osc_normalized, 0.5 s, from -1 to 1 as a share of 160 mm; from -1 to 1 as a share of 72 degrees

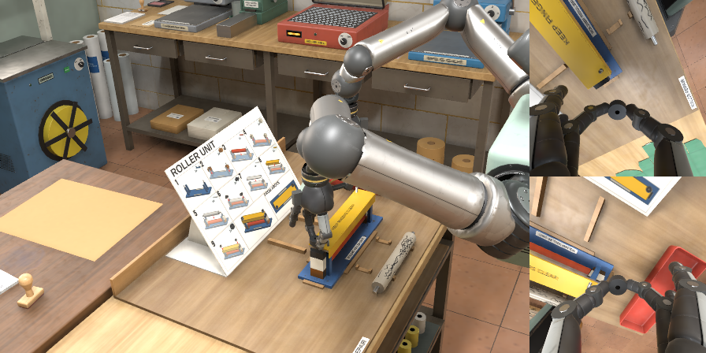R 556 -165 1019, 0 0 -100, 53 -85 0, 21, tips 0 -20 144, 23 79 145, 0 18 146, -23 79 145. L 470 183 1020, 0 1 -100, -79 62 0, 21, tips 0 20 144, 23 -78 145, 0 -19 146, -23 -82 144. Base. Camera -54 1201 1825, 47 -73 -49, -86 -51 -5

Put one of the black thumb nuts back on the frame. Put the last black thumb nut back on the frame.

[-0.272, 0.208, -0.027, -0.001, -0.003, 0.313, 0.90, 0.000, 0.000, 0.000, 0.000, 0.000, 0.000, 0.000, 0.000, 0.000, 0.000, 0.000, 0.000, -0.018, -0.296, -0.036, -0.002, 0.002, 0.205, 0.90, 0.000, 0.000, 0.000, 0.000, 0.000, 0.000, 0.000, 0.000, 0.000, 0.000, 0.000, 0.000, 0.000, 0.000, 0.000]
